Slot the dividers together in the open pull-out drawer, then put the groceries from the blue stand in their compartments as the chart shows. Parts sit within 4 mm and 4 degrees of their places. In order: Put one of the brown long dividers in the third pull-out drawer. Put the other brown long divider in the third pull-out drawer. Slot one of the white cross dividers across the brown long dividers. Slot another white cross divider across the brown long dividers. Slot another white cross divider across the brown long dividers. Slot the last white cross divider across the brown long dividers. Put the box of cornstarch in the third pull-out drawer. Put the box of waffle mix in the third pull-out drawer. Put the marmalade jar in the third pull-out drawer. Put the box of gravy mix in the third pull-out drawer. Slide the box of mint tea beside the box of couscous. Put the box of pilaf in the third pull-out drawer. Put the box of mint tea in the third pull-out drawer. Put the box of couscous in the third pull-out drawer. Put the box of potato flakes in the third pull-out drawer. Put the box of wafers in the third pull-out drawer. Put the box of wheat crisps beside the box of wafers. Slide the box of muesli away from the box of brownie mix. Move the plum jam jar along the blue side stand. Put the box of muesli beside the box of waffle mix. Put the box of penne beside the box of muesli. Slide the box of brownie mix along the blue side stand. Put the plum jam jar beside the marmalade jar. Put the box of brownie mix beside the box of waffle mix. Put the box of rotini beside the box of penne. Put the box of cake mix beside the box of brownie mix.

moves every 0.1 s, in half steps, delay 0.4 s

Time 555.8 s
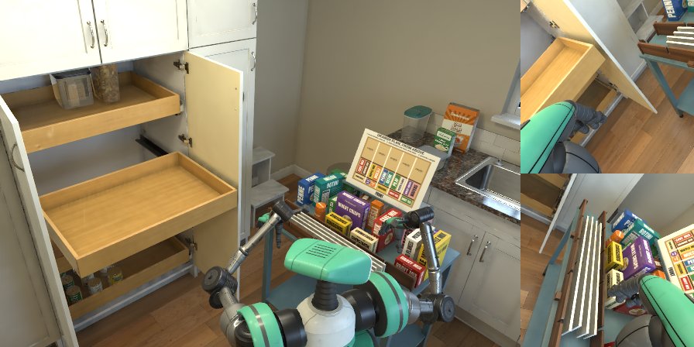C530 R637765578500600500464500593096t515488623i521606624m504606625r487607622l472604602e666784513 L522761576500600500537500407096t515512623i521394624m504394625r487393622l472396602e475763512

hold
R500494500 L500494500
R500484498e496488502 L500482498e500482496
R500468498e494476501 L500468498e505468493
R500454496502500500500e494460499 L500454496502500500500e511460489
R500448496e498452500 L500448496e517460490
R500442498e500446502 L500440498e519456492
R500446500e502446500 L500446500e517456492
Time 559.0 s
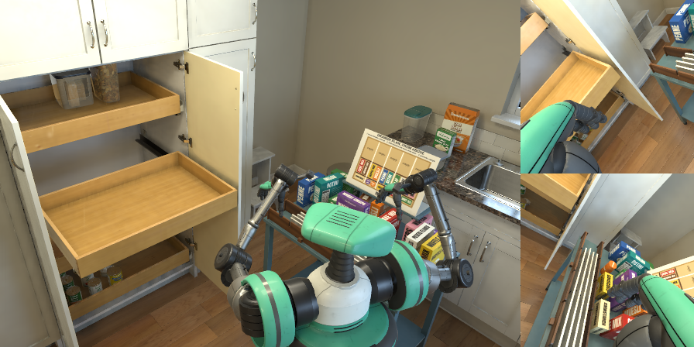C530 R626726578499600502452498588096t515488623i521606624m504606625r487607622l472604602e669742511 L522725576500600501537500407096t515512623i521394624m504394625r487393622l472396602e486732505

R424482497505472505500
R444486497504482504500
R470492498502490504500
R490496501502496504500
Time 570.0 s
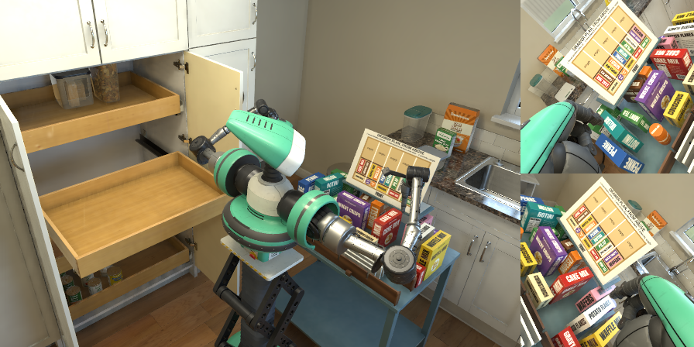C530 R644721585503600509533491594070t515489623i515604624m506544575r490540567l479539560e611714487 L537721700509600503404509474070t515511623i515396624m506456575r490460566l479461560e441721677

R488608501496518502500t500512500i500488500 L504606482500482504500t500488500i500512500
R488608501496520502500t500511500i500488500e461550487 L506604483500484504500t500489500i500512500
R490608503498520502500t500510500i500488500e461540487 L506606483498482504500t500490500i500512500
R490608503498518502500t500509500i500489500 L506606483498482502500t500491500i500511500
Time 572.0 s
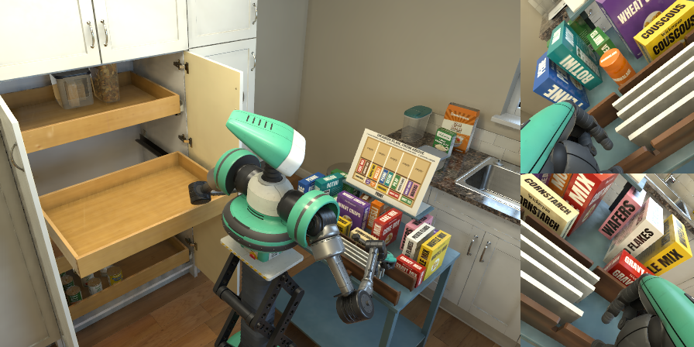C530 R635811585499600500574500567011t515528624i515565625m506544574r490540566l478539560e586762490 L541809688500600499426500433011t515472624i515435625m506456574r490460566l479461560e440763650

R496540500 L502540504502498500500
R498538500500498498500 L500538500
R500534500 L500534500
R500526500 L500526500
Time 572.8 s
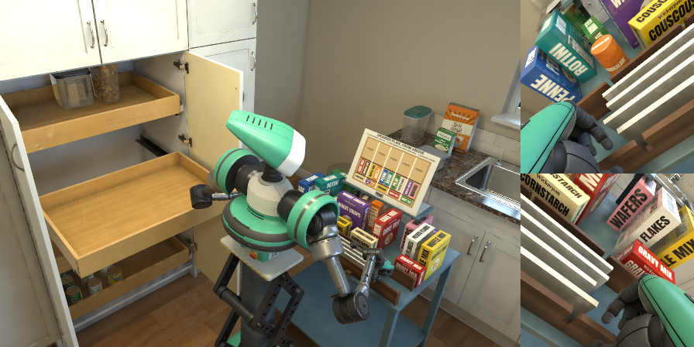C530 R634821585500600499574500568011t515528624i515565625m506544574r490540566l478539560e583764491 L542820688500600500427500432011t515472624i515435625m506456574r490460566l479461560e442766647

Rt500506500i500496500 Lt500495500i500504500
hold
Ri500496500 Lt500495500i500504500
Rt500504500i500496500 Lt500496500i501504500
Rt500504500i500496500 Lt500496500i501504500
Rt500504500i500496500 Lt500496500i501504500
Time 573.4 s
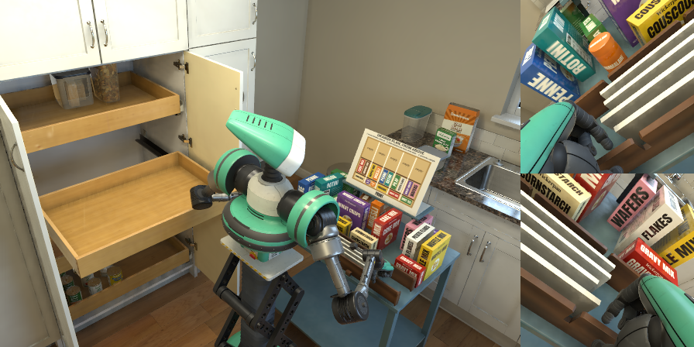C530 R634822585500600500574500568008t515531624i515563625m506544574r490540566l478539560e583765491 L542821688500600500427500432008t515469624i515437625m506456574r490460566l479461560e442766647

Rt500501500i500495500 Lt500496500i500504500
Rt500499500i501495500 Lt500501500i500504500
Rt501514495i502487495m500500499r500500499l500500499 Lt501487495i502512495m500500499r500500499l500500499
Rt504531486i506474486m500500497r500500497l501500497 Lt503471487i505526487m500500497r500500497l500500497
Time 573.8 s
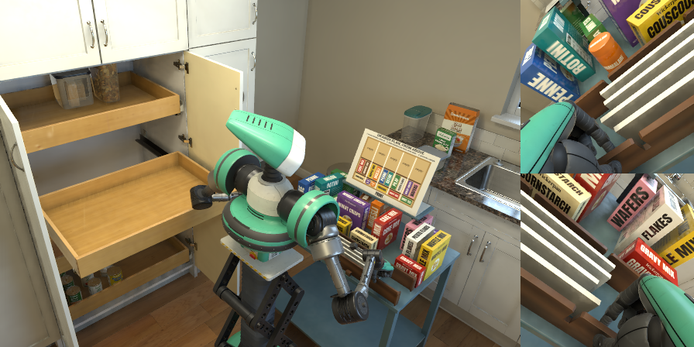C530 R634822585500600500574500568001t515535624i516559625m506544574r490540566l478539560e583765491 L542821688500600500427500432001t515465624i516441625m506456574r490460566l479461560e442766647

Rt506542475i508464475 Lt506459476i508536476
R500500500t506540476m500500497r500500497l501501497 Lm500500497r500500497l501499497
Rt506540477i508464476m500500497r500500497l501500498 Lt506461477m500500497r500500497l501499498
Rt506539478m500500497r500500497l500500498 Li508536476m500500497r500500497l501499498
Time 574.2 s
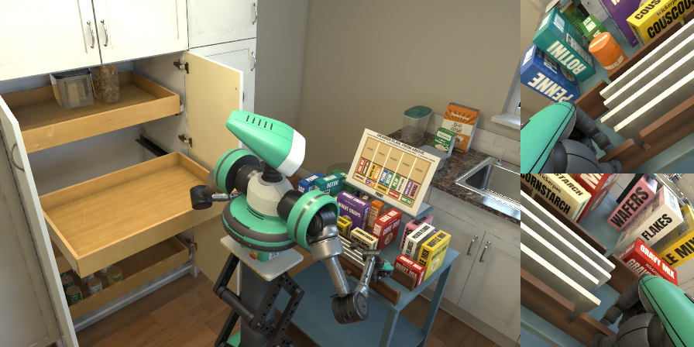C530 R634822585500600500574500568000t515536624i516555626m506544574r490540566l478539559e583765491 L542821688500600500427500432000t515464624i516445625m506456574r490460566l479461560e442766647

Ri508463476m500500497r500500497l500500498 Lm500500497r500500497l500500498
hold
R500490500m500500497r500501497l500501498 L500490500m500500497r500499497l500500498
R498472500 L500472500
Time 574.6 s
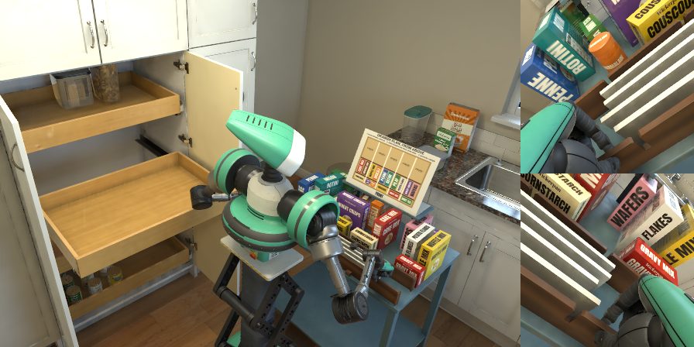C530 R634822585500600500574500568000t515539623i516555625m506544570r490540562l479540556e583765491 L542821688500600500427500432000t515461623i516445625m506456570r490460562l479460556e442766647

R498454500m500500497l500501498 L500452500m500500497r500499498l500499498
R498444498m500500497r500501498 L500442498
R500442500 L500440500m500499498r500499499
R504440502 L500440500
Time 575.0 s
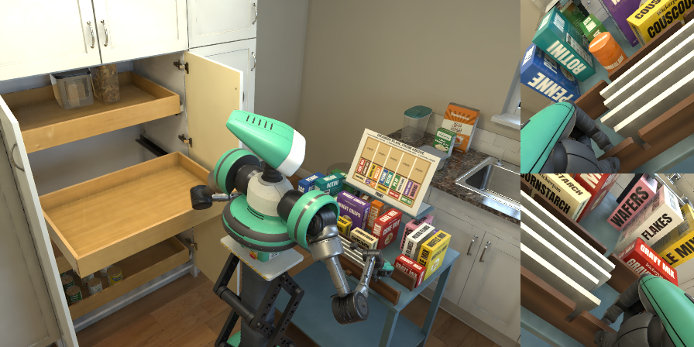C530 R634822585500600499574500568000t515539624i516555625m506544567r490540559l479540553e583764491 L542821688500600500427500432000t515461623i516445625m506456567r490460559l479460554e442766647

R507438509m500501499r499502499l500501499 L502438502500498500500e497484522
R511434513500498500500 L502436502t506462478m500500499r499499499l500499499
R518432522500494502500 L503434506500494500500
R528432534500490502500 L503434506498492500500
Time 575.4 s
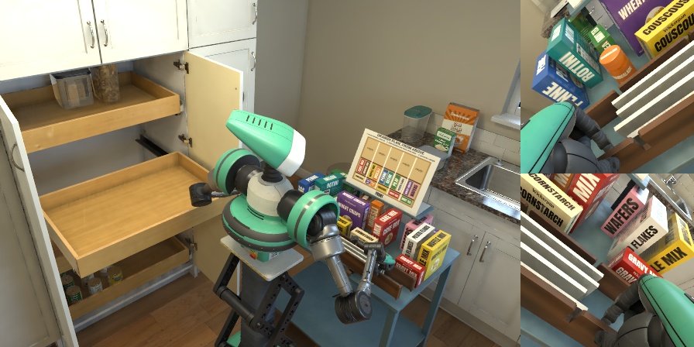C530 R634812585500600500574500568000t515539624i516555625m506544563r490541556l478541551e585762490 L542810688500600500427501432000t515461623i516445625m506456564r490459557l478459552e441764650

R541432545500488500500 L507434509498490500500
R548434556500488500500 L509434511500488502500
R551434562500486500500 L511432513500486502500
R553434567502484502500 L509434511500486500500
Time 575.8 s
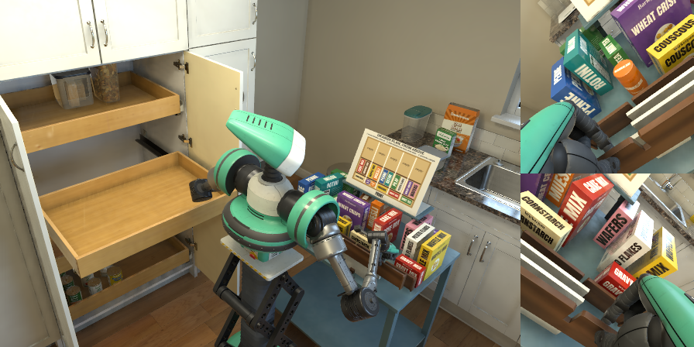C530 R637799588500600500573500569000t515539624i516555625m506545563r490543556l478542551e591760491 L542798689501600501428501430000t515461623i516445625m506455563r490458556l478458551e441761654

R551436564502484500500 L509438511500486500500
R545440560502486500500 L509442509500488500500
R538448553502488500500 L509448507500488500500
R531456544502492500500 L509458505500490500500
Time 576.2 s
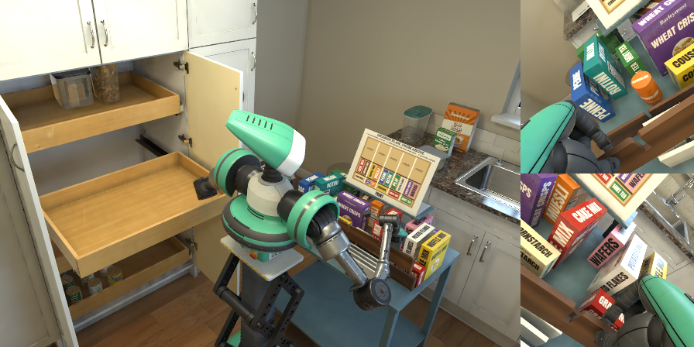C530 R646786598500600499567501575000t515539624i516555625m506545563r490543556l478542551e603758503 L543784691500600500435500424000t515461623i516445625m506455563r490458556l478458551e446761659

R521470529502494500500 L508470503
R510484515 L504484500500498500500
hold
hold
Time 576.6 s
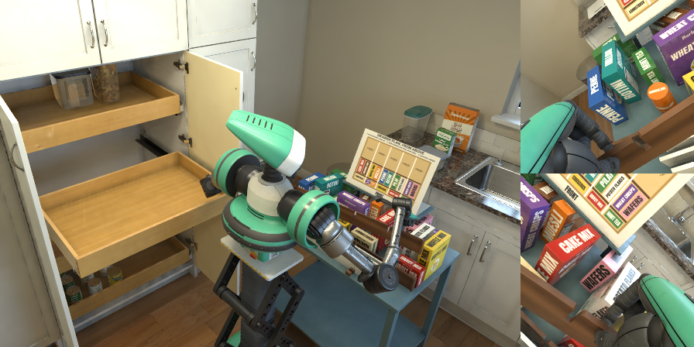C530 R657774611499600499559501581000t515539624i516555625m506545563r490543556l478542551e612756519 L545772693500600500442500419000t515461623i516445625m506455563r490458556l478458551e454760664

hold
B499500501
B497501507
B494503515
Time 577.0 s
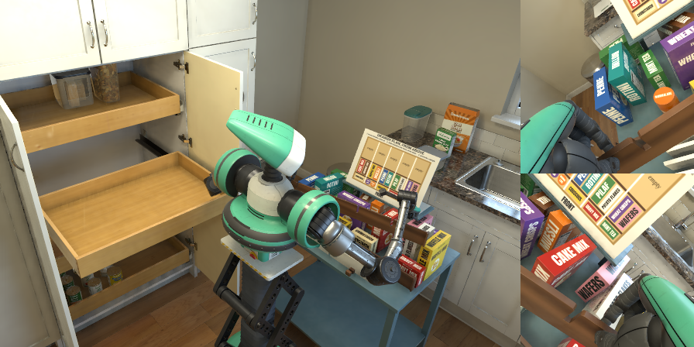C530 R660770615499600500557501582000t515539624i516555625m506545563r490543556l478542551e615754524 L546768694500600500444500417000t515461623i516445625m506455563r490458556l478458551e457760666

B490505525
B485507533
B481508542
R492498497 B478509549
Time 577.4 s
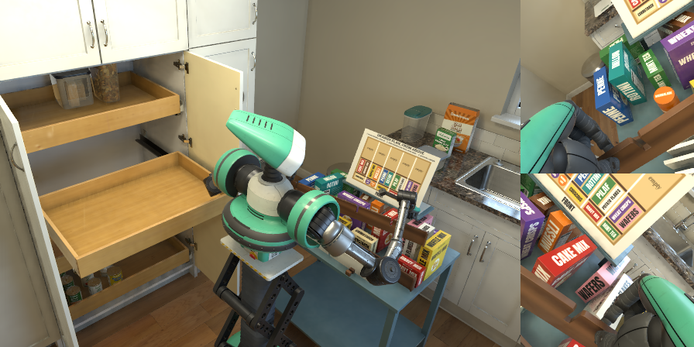C530 R659770615499600500556501583000t515539624i516555625m506545563r490543556l478542551e615754524 L545768694500600500445500417000t515461623i516445625m506455563r490458556l478458551e456760665

B475510557
B471511564
B468512570
B466513575
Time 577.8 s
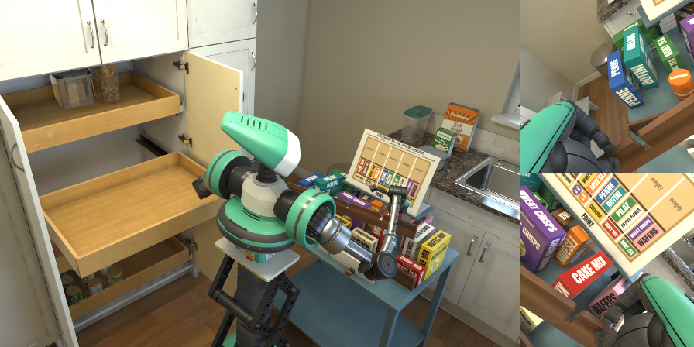C530 R649770626499600500549501587000t515539624i516555625m506545563r490543556l478542551e613754531 L528769694500600500452500412000t515461623i516445625m506455563r490458556l478458551e442760658

B465513579
B463514583
B461514586
L502498498500500500500 B460514587
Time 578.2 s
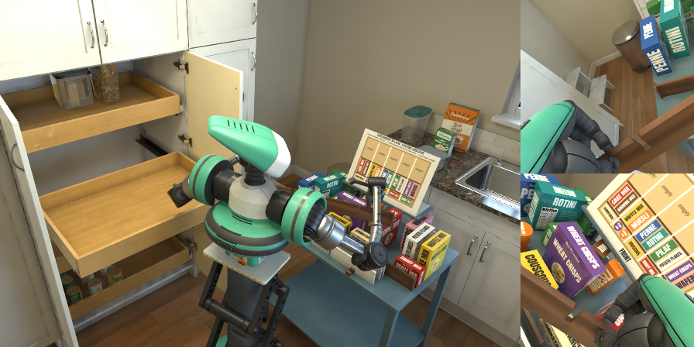C530 R627771644499600499532501595000t515539624i516555625m506545563r490543556l478542551e607754544 L496769690500600500469500405000t515461623i516445625m506455563r490458556l478458551e417760639

B460514588
L502498496 B461515587
B462514586
B463514584
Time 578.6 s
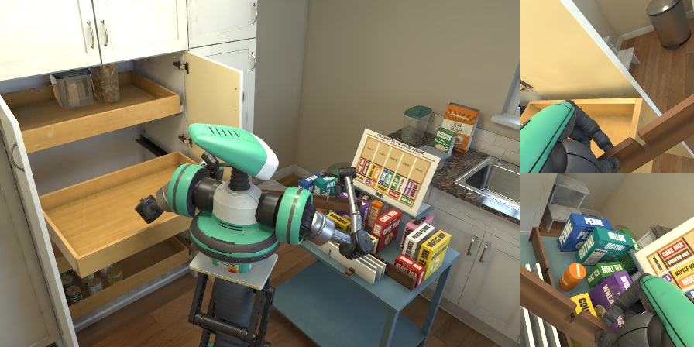C530 R592770661499600499510501600000t515539624i516555625m506545563r490543556l478542551e597754560 L454769675500600500491500400000t515461623i516445625m506455563r490458556l478458551e390760607

R500502498500500500500 B464513581
B465513576
B468512571
B471512566
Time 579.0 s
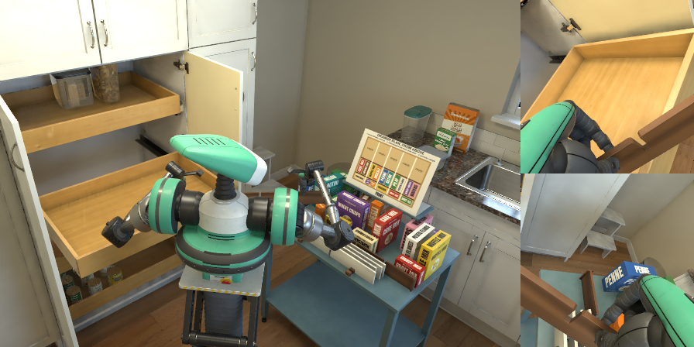C530 R553770670500600499485501599000t515539624i516555625m506545563r490543556l478542551e582754573 L415769649500600500516500401000t515461623i516445625m506455563r490458556l478458551e370760568

R500500500 B474510560
B476509552
B480508544
B484507536
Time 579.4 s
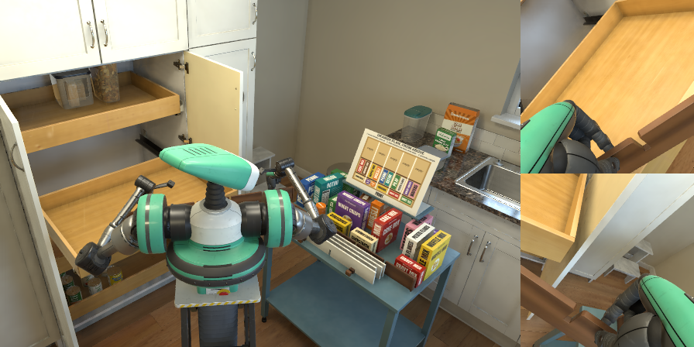C530 R517770669500600499464501593000t515539624i516555625m506545563r490543556l478542551e567754581 L387769619500600500538500407000t515461623i516445625m506455563r490458556l478458551e361760530

B488505527
B492504518
B496502510
B501498509
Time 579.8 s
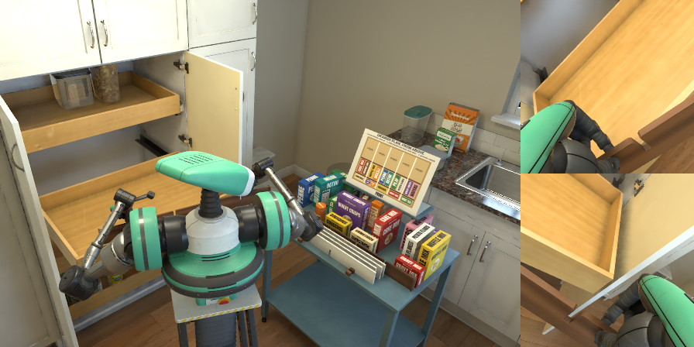C530 R492770664500600499450501586000t515539624i516555625m506545563r490543556l478542551e555754585 L372769595500600500551500414000t515461623i516445625m506455563r490458556l478458551e359760502

B507491519
B515484535
B521477551
B526473562
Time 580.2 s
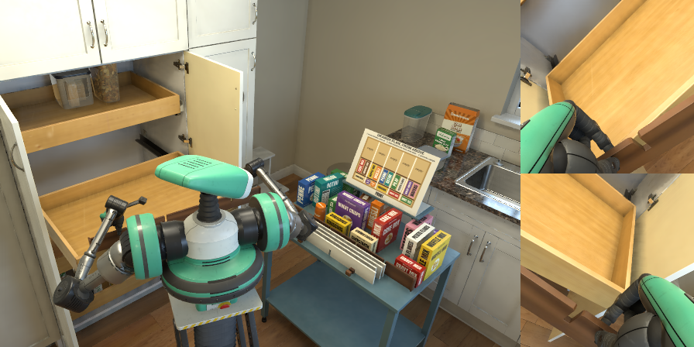C530 R483770661500600499445501583000t515539624i516555625m506545563r490543556l478542551e551754586 L367768585500600500556500417000t515461623i516445625m506455563r490458556l478458551e360760492

B528470570
B529469572
B528470569
B525474560
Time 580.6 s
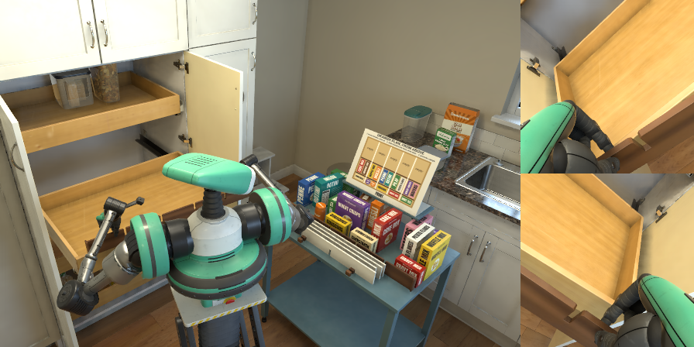C530 R473770668500600500437501578000t515539624i516555625m506545563r490543556l478542551e547754600 L364768582500600500564500423000t515461623i516445625m506455563r490458556l478458551e366760489

Rt507538478i509463475 B519479548
B512486533
hold
hold
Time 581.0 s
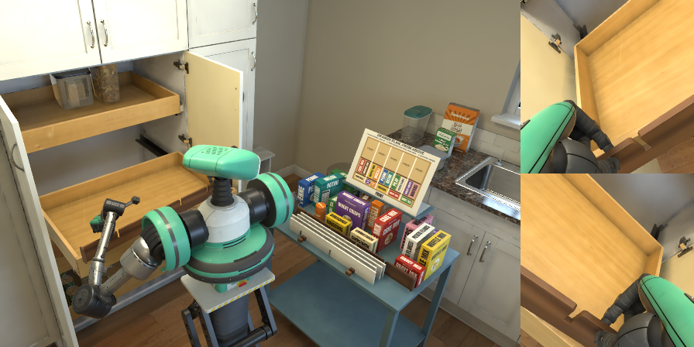C530 R449771683500600499423501564000t515539624i516555625m506545563r490543556l478542551e535754629 L360769576500600500578500437000t515461623i516445625m506455563r490458556l478458551e379760485

hold
hold
hold
hold
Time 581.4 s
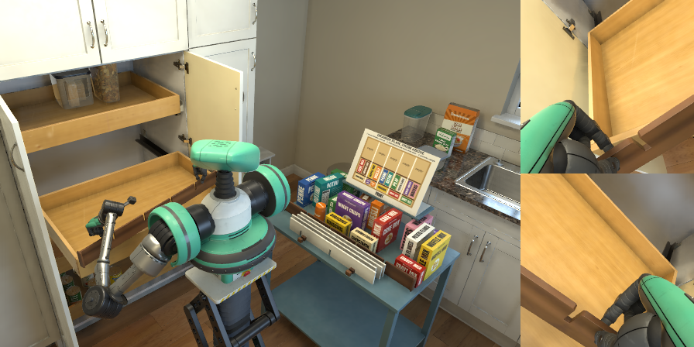C530 R436771688501600499417501556000t515539624i516555625m506545563r490543556l478542551e527754643 L357769573500600499583500445000t515461623i516445625m506455563r490458556l478458551e386760484

R493498521 L489498525
R483496540502502502500 L477498546502502502500
R475496561504504504500 L464498568504502504500
R471500573504504504500 L456498581504504504500
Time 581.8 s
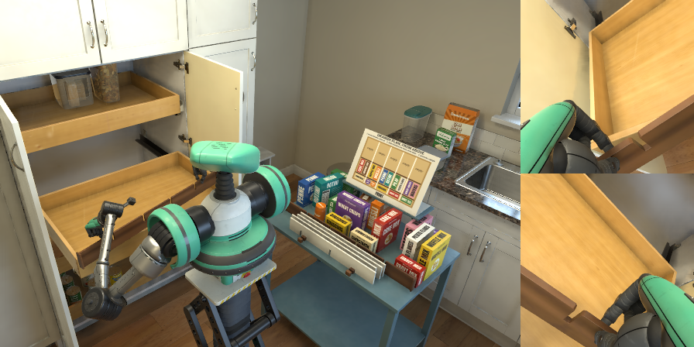C530 R436770687501600500417501556000t515539624i516555625m506545563r490543556l478542551e527754643 L357769572500600500584500445000t515461623i516445625m506455563r490458556l478458551e386760483

R471498579504504504500 L455498589504504504500
R473498575504504504500 L458498586504504504500
R479496560 L468498569
R485498541502502504500 L476496548504502504500
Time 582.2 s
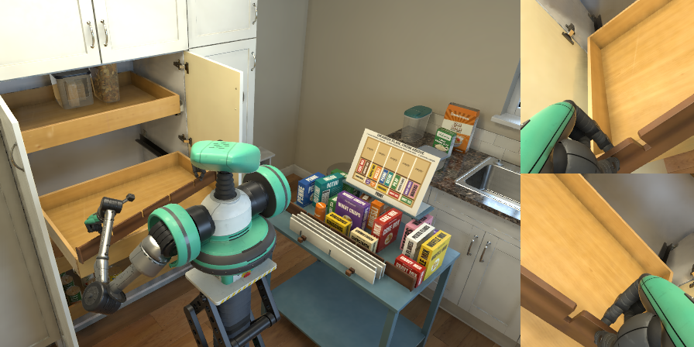C530 R433770694499600500418499557000t515539624i516555625m506545563r490543556l478542551e522753644 L353768580499600501583501444000t515461623i516445625m506455563r490458556l478458551e383761491

R491498521 L487496523
L497498508
hold
R502498498502500500500
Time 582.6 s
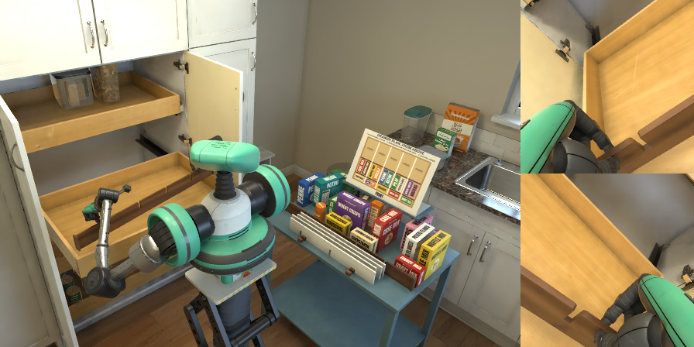C530 R428770709497600502419497559000t515539624i516555625m506545563r490543556l478542551e512749647 L345768598497600502581504442000t515461623i516445625m506455563r490458556l478458551e380760507

hold
L500498500
R500502500 L500502498
R502518496 L500520496t507462478i508537475r500499500
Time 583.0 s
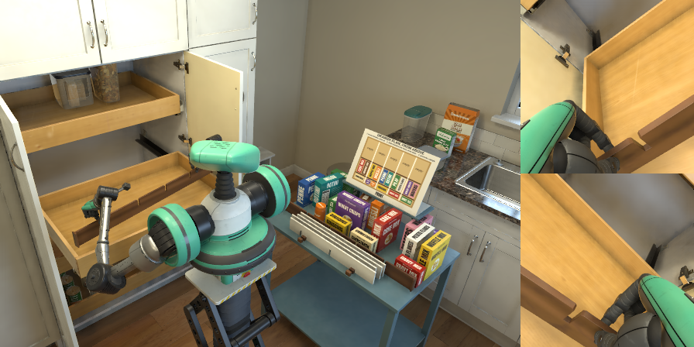C530 R426770712496600502420496559000t515539624i516555625m506545563r490543556l478542551e510748647 L343768601495600503581506442000t515461623i516445625m506455563r490458556l478458551e380760510

R503534494502500500500 L503538494502500500500
R505544495 L502546496
R504542496 L500546498
R513542489500506500500 L494544503500506500500
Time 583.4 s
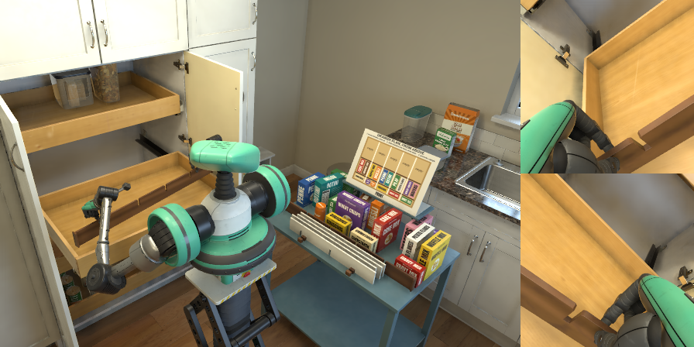C530 R426770712496600503420495559000t515539624i516555625m506545563r490543556l478542551e510748647 L343768601495600503581506442000t515461623i516445625m506455563r490458556l478458551e380760509

R525540479500510500500 L489540507500510500500
R536536468500514500500 L483536510500514500500
R543534463500516500500 L482530512500516500500
R543532461500518500500 L480528514502518500500
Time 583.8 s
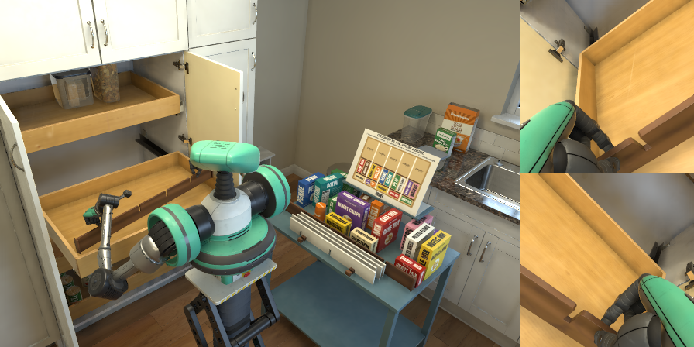C530 R427779711496600503420495559000t516539624i516555625m506545563r490543556l478542551e514752645 L343778600495600504581506442000t515461624i517445625m506455563r490457556l478458551e383763506

R541532460500518500500 L482528514502516502500
R532532469500514500500 L487532511500512502500
R523532478500508500500 L491532507500508500500
R511530489 L496532504
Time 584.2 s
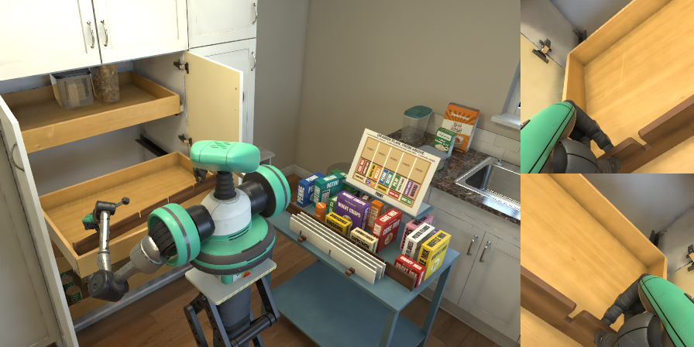C530 R433786705496600504425495566000t516539624i516555625m506545563r490543556l478542551e521757641 L340785603496600504575505435000t515461624i517445625m506455563r490457556l478458551e383763505

R504526496 L498526500500502500500
R500516500 L500514498
hold
hold
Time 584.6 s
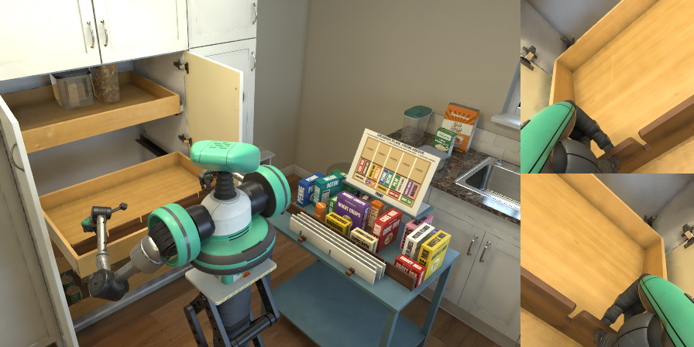C530 R440793699496600505432494573000t516539624i516555625m506545563r490543556l478542551e530761636 L338792605496600504569506428000t515461624i517445625m506455563r490457556l478458551e383763506

R500500500500502498500t504530486i506470483 L498504500t505471486i506530483
Rt501511497i502489496 Lt502489497i502511496
Rt500499500i500501500 Lt500501500i500499500
L500504498500500500500i500498500
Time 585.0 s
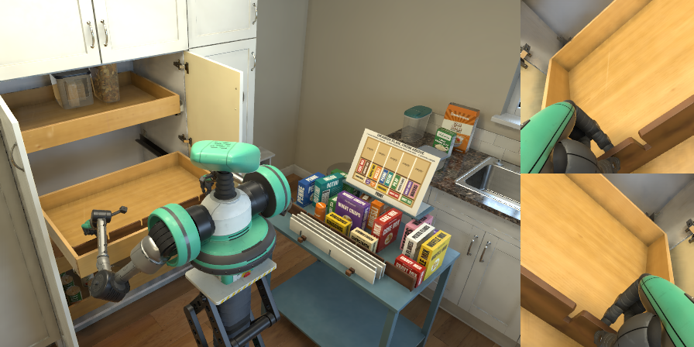C530 R440797698496600504432494573000t516539624i516555625m506545563r490543556l478542551e531762635 L338795605496600504568506427000t515461624i517445625m506455563r490457556l478458551e384764506

Rt500499499i499501499 Lt500501500
Rt500498499i499501499 Lt500502500i500499500
Rt500494500i499505500m500500502r500499501l500499501 Lt500506500i499495500m500500502r500501501l500501501
Rt500490500i499511500r500499502 Lt500510500i499490500r500500503l501502504
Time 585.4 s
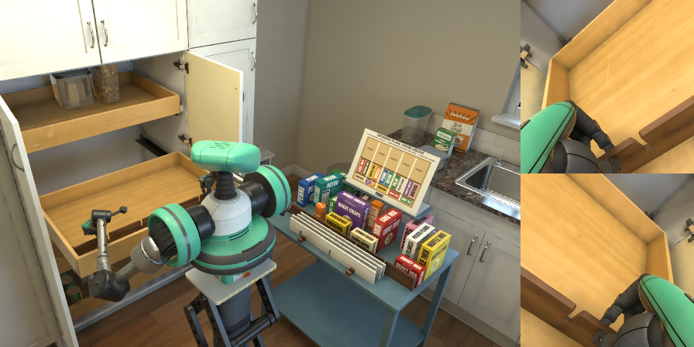C530 R440797698497600505433494574000t516538624i516556625m506545563r490543556l478542551e530762635 L337795605496600505568506427000t516463624i517444625m506455563r490457556l478458551e384764506

Rt500492501i499508501m500499507r500498506l501498505 L500498500t500508500i499492500m500501507r500501504l500501503
R500498500t500496500m500497506r500499504l501499503 Lt499504500i499496500m500501504r500501503l501502505
Rm500499507r500497504l501499506 Lm500501507r500503504l500500503
Rm500500505r500498503 Lm500500505r500502504l500500503
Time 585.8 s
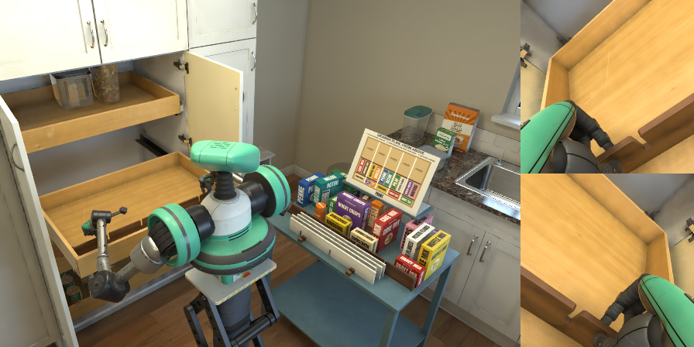C530 R440797698497600505433495574003t515534624i516559625m506545563r490543556l478542551e530762635 L337796605496600505568506427002t516465624i517441625m506455563r490457556l478458551e384764506

Rr500499503l500499504 Lm500500505r500502503l500500502
Lr500500502
Rm500500501r500500502 Lr500500502l501500501
Rr500501502 Ll501500501
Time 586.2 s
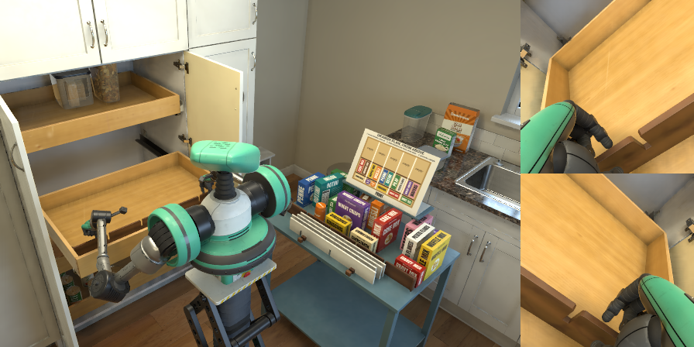C530 R440797698497600505433495574013t515527624i515567626m507543570r490540561l478540555e530762636 L337796605496600504568506427013t515473624i515433625m507456569r490459561l478460556e384764506

R500496500 L500496500
R500480500 L500480500l500501501
R502460498 L500460500
R503438494500500502500 L504438496r500499501
R506426485 L514430487
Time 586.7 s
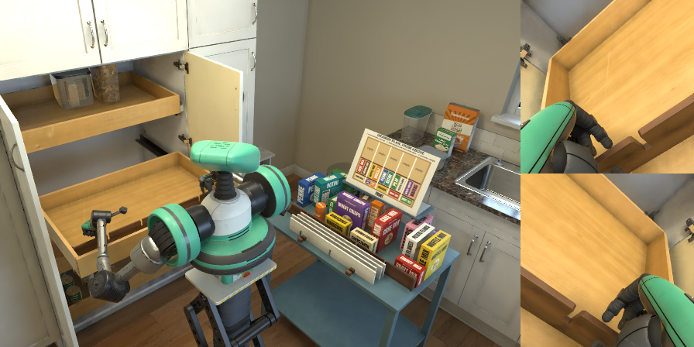C530 R440797698497600505433495574013t515527624i515567626m507543574r490540565l478539559e530762636 L337795605496600505568506427013t515473624i515433625m507457574r490460565l479460559e384764506

R517430460504498504500 L536436470498500498500
R530442433507498507500 L558450454496500496500e494488461
R536452420509500507500 L569460444495500495500
R535456422507500507500 L569464444495500495500
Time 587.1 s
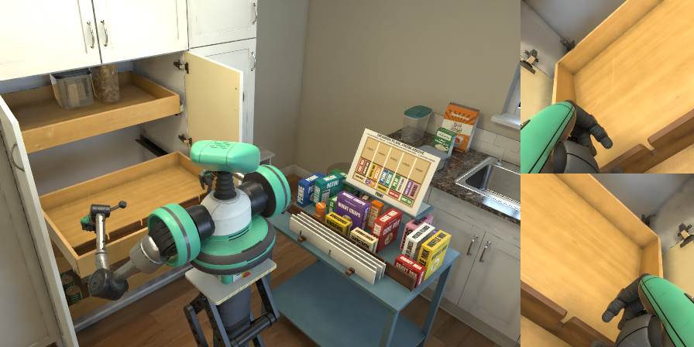C530 R441788698496600505433494574013t515527624i515567626m507543574r490540566l478539559e531760637 L338786605496600505568506427013t515473624i515433625m507457574r490460566l478461559e382762506

R528468435505498507500 L556474454495500495500
R519478454504500504500 L540484468495502495500
R509488477 L520492484496502496500
R503496492500500500500
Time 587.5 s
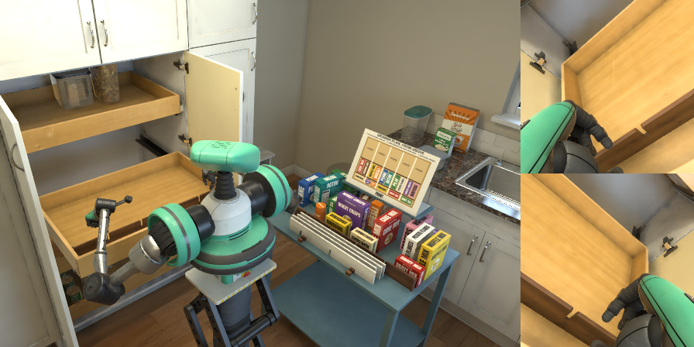C530 R446776685492599510433487573013t515527624i515567626m507543574r490540566l478539559e540759635 L349776595497600503569504428013t515473624i515433625m507457574r490460566l478461560e381760499

L500500500
hold
hold
B500500496
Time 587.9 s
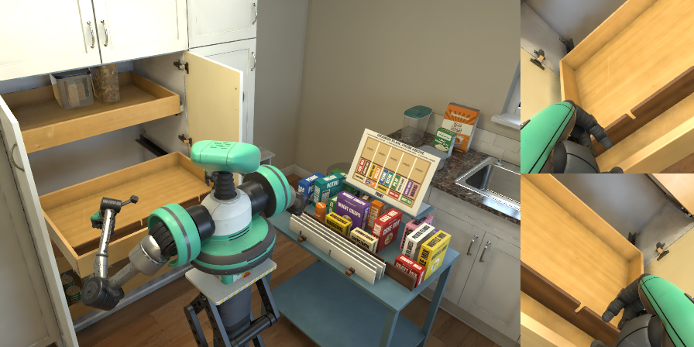C530 R449771677489599512433483573013t515527624i515567626m507543574r490540566l478539559e547758631 L356773589500600501568501427013t515473624i515433625m507457574r490460566l478461560e382759493

B501499489
B501499479
B502498470
B502498462
